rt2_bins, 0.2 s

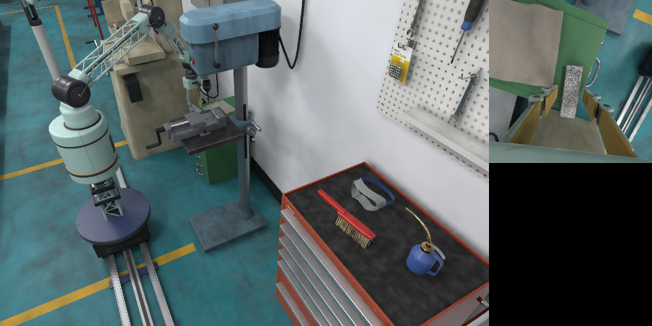R 804 406 46, -1 0 -100, -98 -21 1, 69. Base. Camera 132 -1843 1405, 33 69 -65, 89 -45 -2

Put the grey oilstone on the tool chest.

0 128 129 121 128 128 128 159 128 128 128
